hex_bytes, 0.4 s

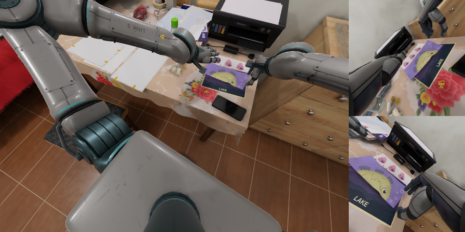R 344 424 389, 2 100 6, 35 -6 93, 45, tips 15 15 122, 21 76 123, 4 73 123, -12 75 120, -28 85 105. L 123 412 422, 11 99 12, -69 16 -70, 26, tips 55 -104 74, 27 -141 91, 4 -150 97, -17 -141 93, -40 -120 81. Camera 1265, 0 91 42, 100 0 0

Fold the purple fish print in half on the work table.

86C91395B8C380A848B3380187B8028007B48008008018018007E280080A76F814800800800800800800B7C800800800800800800800800800800800800800800800
